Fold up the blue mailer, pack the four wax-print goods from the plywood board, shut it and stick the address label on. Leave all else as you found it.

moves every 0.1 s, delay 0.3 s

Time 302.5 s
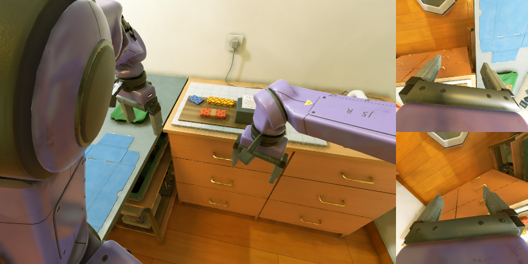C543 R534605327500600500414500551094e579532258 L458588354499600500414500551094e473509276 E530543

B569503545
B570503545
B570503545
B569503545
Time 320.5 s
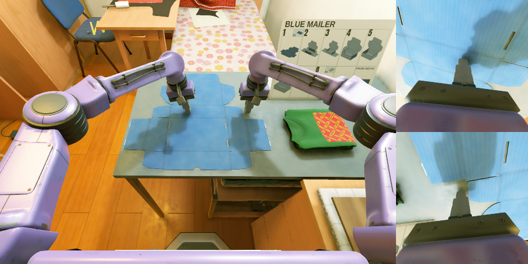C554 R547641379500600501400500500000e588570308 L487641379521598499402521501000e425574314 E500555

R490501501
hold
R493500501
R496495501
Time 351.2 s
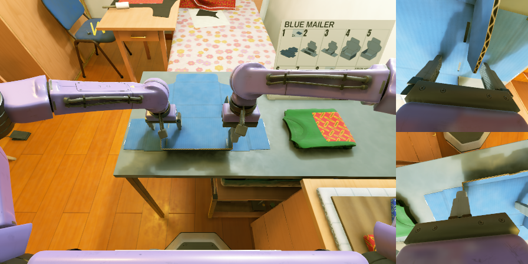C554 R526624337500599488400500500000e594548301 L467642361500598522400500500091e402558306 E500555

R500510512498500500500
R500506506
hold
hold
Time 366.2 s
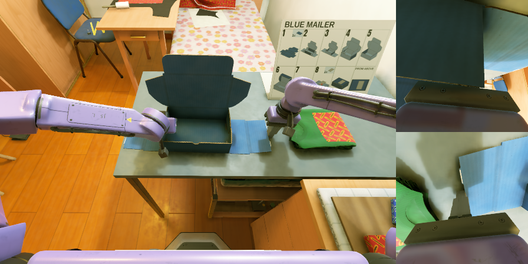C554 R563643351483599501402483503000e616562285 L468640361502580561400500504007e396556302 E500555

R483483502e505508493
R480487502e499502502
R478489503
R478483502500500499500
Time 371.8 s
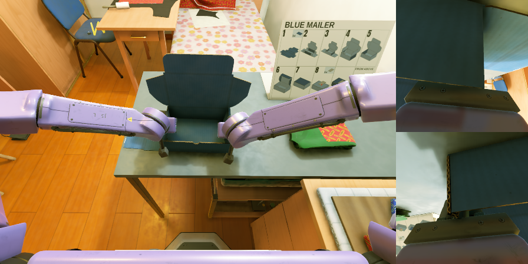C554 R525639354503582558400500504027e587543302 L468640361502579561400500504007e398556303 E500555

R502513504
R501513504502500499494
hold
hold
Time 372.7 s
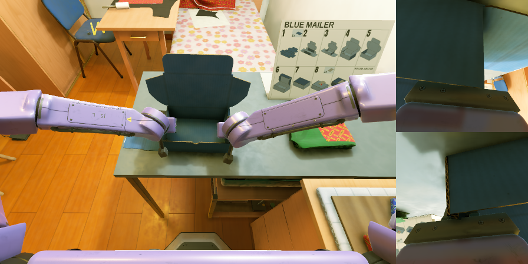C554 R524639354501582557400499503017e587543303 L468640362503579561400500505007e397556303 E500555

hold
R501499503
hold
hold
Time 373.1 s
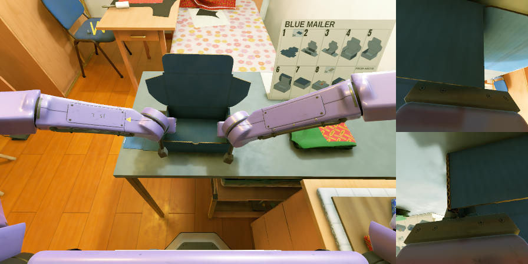C554 R525638354502582558400500504013e587542302 L468640361503579561400500505007e397556302 E500555

R502500502
R503501502501500500500
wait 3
R503503502e504505500
R502505502
R503508502
R503511502
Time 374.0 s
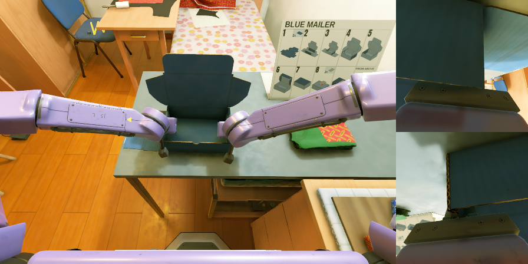C554 R525638354503581558400500504013e587542301 L468640361502579561400500504007e397556302 E500555

R503514502
R503516502
R503517502
hold
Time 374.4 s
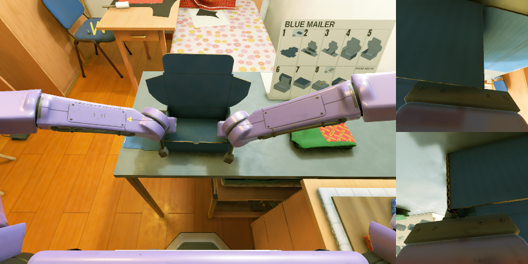C554 R525638354503581558400500504013e587543302 L468640361502579561400500504007e397556303 E500555

hold
hold
hold
hold
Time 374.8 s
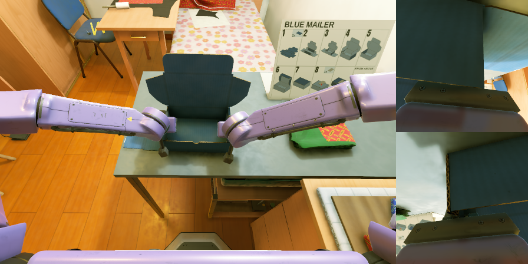C554 R525638355503581559400500504013e587543303 L468640362502579561400500504007e397556303 E500555

hold
hold
R503515502500500500506
hold
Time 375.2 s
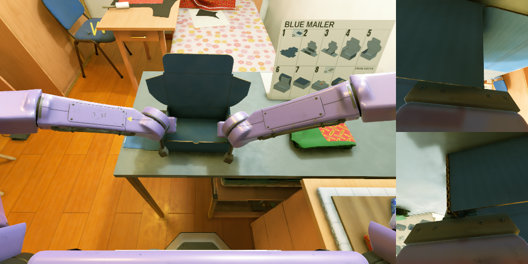C554 R525638355503581559400500504013e587543303 L468639362502579561400500504007e397556303 E500555

hold
hold
hold
R503512503501500499490
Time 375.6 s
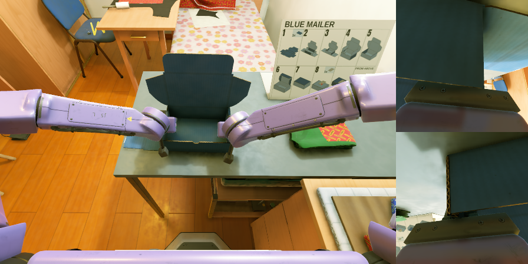C554 R525639354502582558400500504014e587543303 L468639362502579561400500504007e397556303 E500555

R502513502501500499514
hold
R501514502
hold
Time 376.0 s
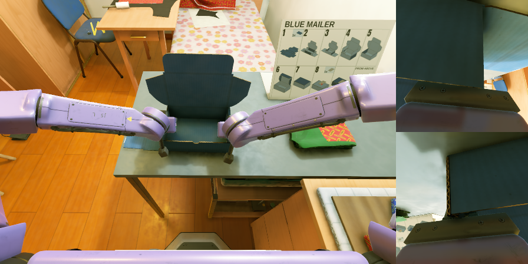C554 R525639354502582558400500504013e587543303 L468639362502579561400500504007e397556303 E500555

R501514502501500500503
hold
R501513502502500500497
hold
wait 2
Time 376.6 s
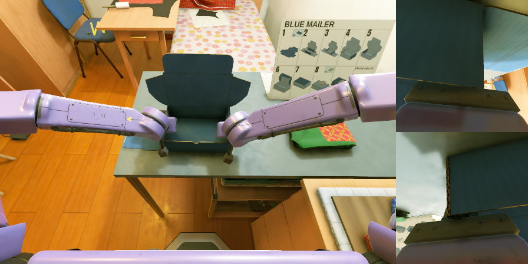C554 R525639354502582557400500504015e587543303 L468639362502579561400500504007e397556303 E500555

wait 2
R501509503503500499495 L500507501500500500523
R500507503 L500506501
L500498501
R499506503 L499485500499500500500
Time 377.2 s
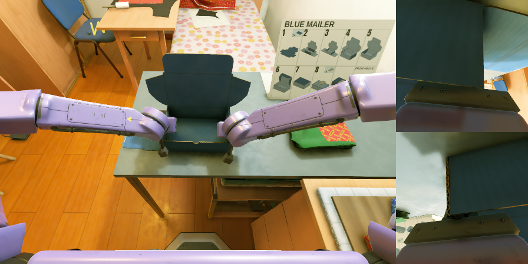C554 R525639354502582557400500504014e587543303 L468639362502579561400500504008e397556303 E500555

L496463496490500501500e493478488
L490444491479499501494e491469482
L473445488472499501500e482474476
L455456488471500501488e474486473
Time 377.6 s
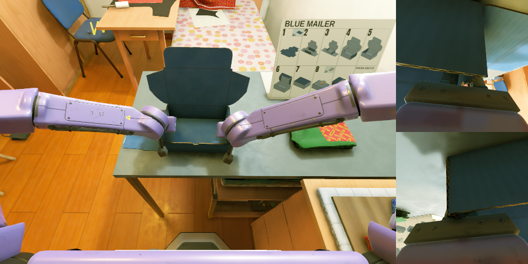C554 R524639354502582557400500503014e586543302 L467637360502581559400500504030e396555302 E500555

L438475492473501500500e468501472
L427492495475501500488e469509474
L423510497478500500500e471516477
L425526497480500500500e477520483
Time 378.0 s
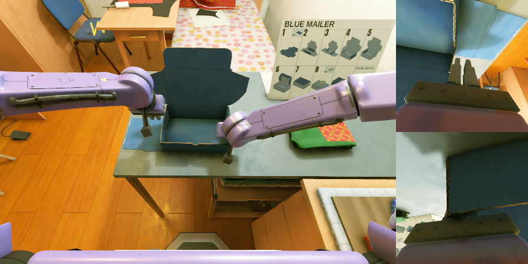C554 R524640354502582557400500503014e586543302 L455620357500595532400499504012e388548292 E500555

L438545498482500501500e486523494
L454557498484500501500e496524505
L473548499489500501500
hold
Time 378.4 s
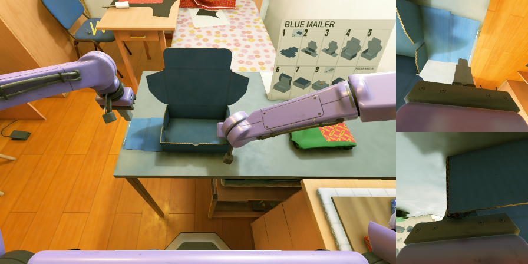C554 R524639354502582557400500503014e586543302 L432626356500599510400500504000e380554286 E500555

hold
hold
L499502501
hold
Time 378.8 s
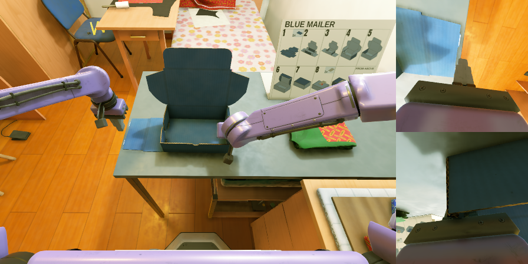C554 R524640353502582557400500503014e586543302 L425638355500600501400500504000e380558288 E500555

hold
hold
L500502503
hold
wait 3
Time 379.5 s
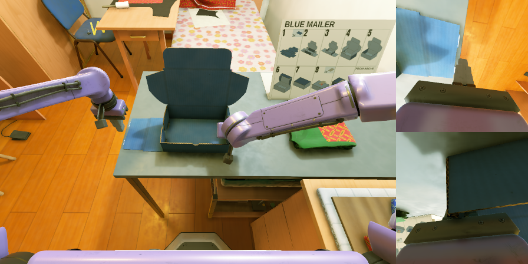C554 R524640354502582557400500503014e586543302 L425638355500600501400499504000e380558289 E500555

L502509500499499500500
L503516499
L503520499
L501518500
L501512501
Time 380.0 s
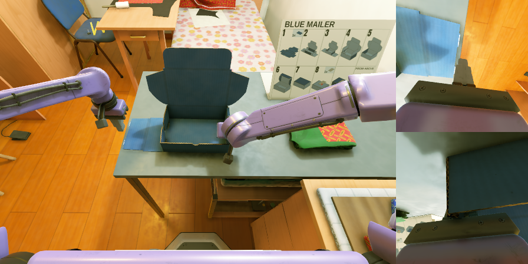C554 R524640354502582557400500503014e586543302 L425639355500600500400500504000e381559289 E500555

L502506501
L505503501
L507503501
hold
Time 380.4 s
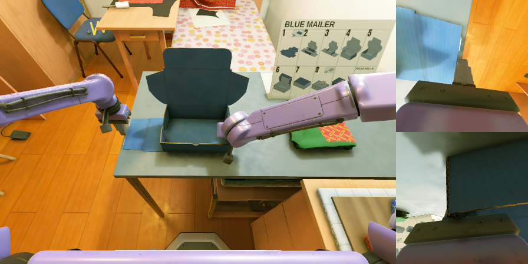C554 R524640354502582557400500503014e586543302 L426644355499600500400499503000e382560290 E500555

L506502501
L504498501
L504494501
L505487501
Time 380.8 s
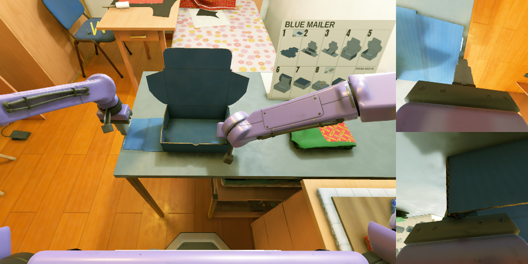C554 R524640354502582557400500503014e587543302 L427644355499600500400499503000e382559291 E500555

L507481501
L511477500e500493498
L515476500
L519475500
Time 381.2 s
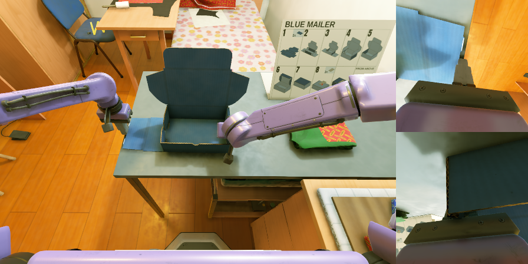C554 R525640354502582557400500503014e587543302 L427642355499600500400499503000e383559291 E500555

L520478499
L510486500
L495498500
L482513500
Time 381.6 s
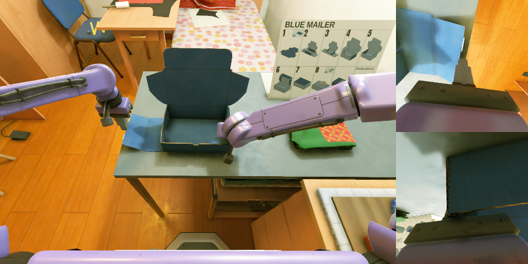C554 R525640354502582557400500503014e587543302 L430635355498600500400498503000e383556290 E500555

L476524501
L482533503e494517499
L490534506e499517504
L497526506
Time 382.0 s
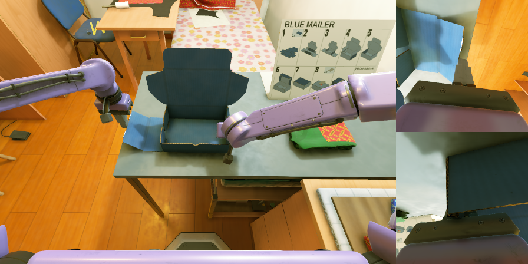C554 R524640354502582557400500503014e586543302 L429633354499600500400499503000e382556289 E500555

hold
hold
hold
hold
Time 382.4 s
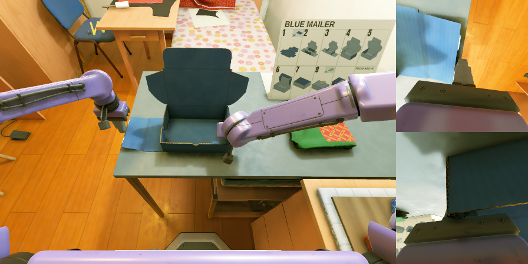C554 R524639354502582557400500503014e586543302 L426642356500600499400500503000e382560290 E500555

L504502501500500496500
L507502500500500491500
L508499500499500480500
L508494500499500471500
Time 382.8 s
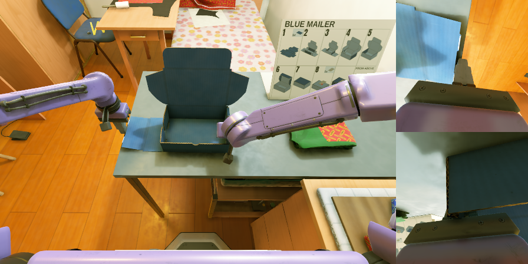C554 R524639354502582557400500503014e586543302 L426643356500600500400500503000e382560290 E500555

L508488501499500464500
L510484501499500463500
L512482502500500472500
L515483502
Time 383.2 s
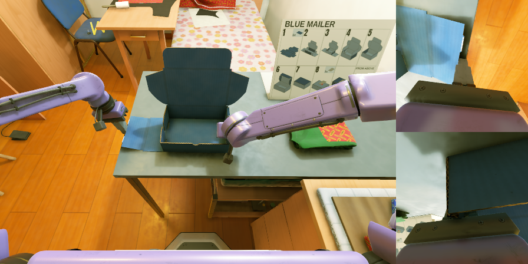C554 R524639354502582557400500503014e587543302 L429641355527596499404527503000e377564285 E500555

L519486502
L522489501e503500505
L522483500499500502500
L521475500499500504514
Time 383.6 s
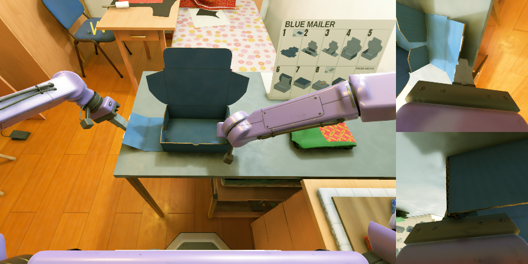C554 R524639354502582557400500503014e587543302 L433636356549587499413549503000e374567282 E500555

L523468500500500507512
L527467500500500510520
L531471500500500512500
L534476500500500513540
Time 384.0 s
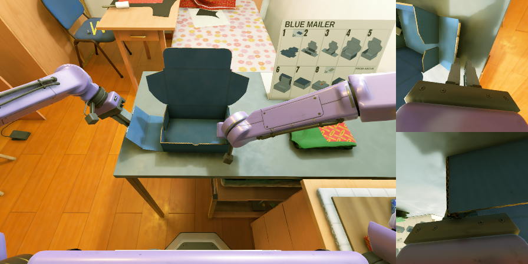C554 R524640354502582557400500503014e586543302 L439630355548588499412548503013e375565283 E500555

L536484500500500512540
L537492500500500511540e525484522
L537502500500500509540e524489521
L535511500500500506540
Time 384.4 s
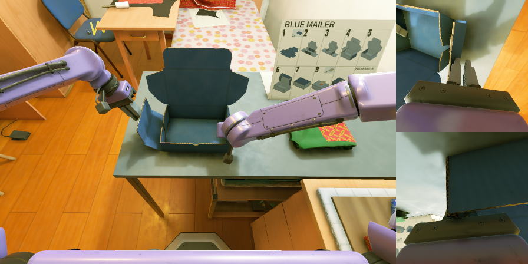C554 R524640354502582557400500503014e586543302 L450619355535594499407535503013e381556289 E500555

L532519500500500504533
L528523500500500502484
L524521501
L521516501500500501475
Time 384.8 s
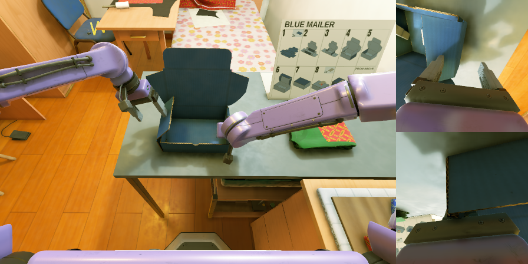C554 R524640354502582557400500503014e586543302 L461621354528596499404528503086e389553295 E500555

L518511501
L515510501501500502500
L510512502507500507500
L506516503514499513494e514489505
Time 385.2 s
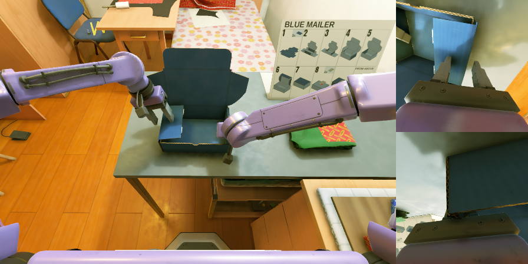C554 R524640354502582557400500503014e586543302 L469626354528596499404528503050e394554299 E500555

L500519503521498519500e515483503
L496520503525497520493
L494520504528496516500
L493521504529497510490
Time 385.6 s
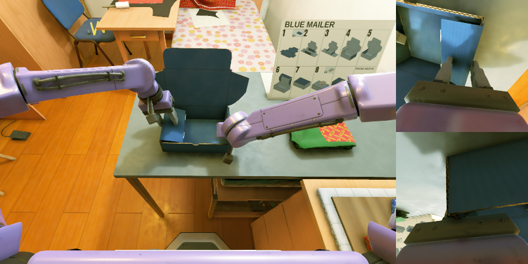C554 R524640354502582557400500503014e586543302 L471629355519598508402519504044e396552301 E500555

L492518504529498505490e503494499
R500507503 L494516503526499502494e499502500
L495511503520500500500e496506500
L496509502513500499500e497506501
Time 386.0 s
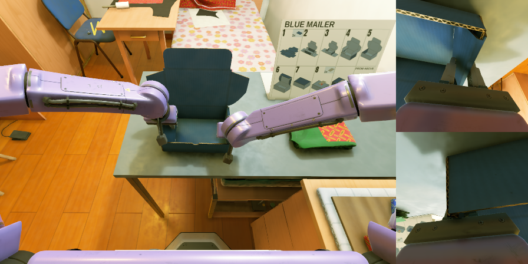C554 R524639354502582557400500503014e586543302 L469635356501591542400500503028e401545301 E500555

L496508502507500500500
hold
hold
hold
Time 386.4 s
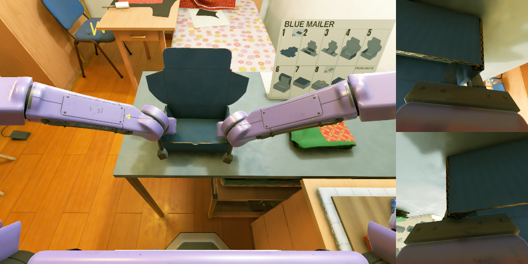C554 R524639354502582557400500503014e586543303 L468637356502582557400501503026e400546301 E500555

hold
L494505502
L492505502500499501490
L492505502500499501490
L492506502499499502490
L494506502499499503490
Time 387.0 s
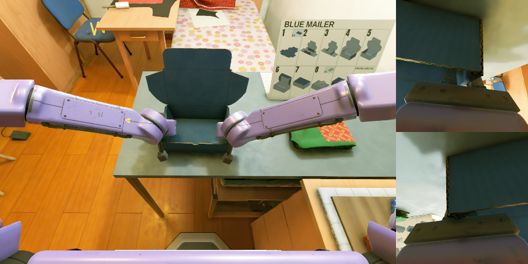C554 R524639354502582557400500503014e586543303 L468637356503581559400501503026e400547301 E500555

L494506502499499503490
L493506502499499503491
L493507502499499503491
L493509502499500503492
